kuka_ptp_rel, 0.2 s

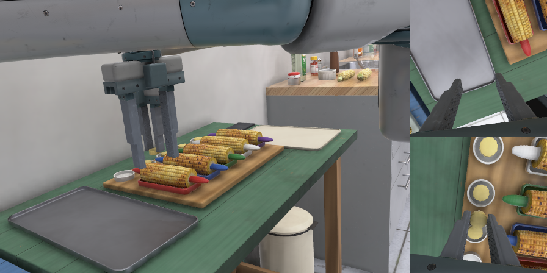R joints 90 13 -95 72 -89 85 -31, 698 -32 63, -1 0 -100, -100 0 1, 29. L joints 92 47 -85 130 -85 93 67, 464 204 135, 0 0 -100, -26 -97 1, 57. Torso joints 694. Base. Camera 23 654 321, 57 -78 -25, -82 -57 -10

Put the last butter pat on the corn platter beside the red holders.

R: PTP_REL {A1 -0.73, A2 -6.94, A3 0.07, A4 -6.53, A5 -0.18, A6 -0.09, A7 0.44}
R: GRIP(26.8)
